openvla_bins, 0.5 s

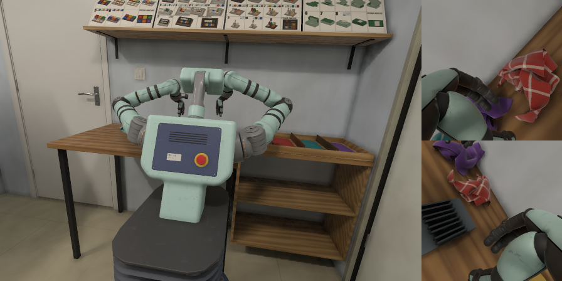R 47 -143 1105, -6 96 27, -21 -27 94, 33, tips 13 16 105, 18 62 105, 3 62 105. L -185 -163 1278, -4 94 34, -16 33 -93, 38, tips 13 -14 104, 18 -65 105, 3 -65 105. Base. Camera 1158, 6 -96 -27

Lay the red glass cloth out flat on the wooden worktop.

128 128 128 128 128 128 104 128 128 128 128 128 128 128 128 128 125 140 145 124 149 136 116 128 128 128 128 128 128 128 129 128 128 128 128
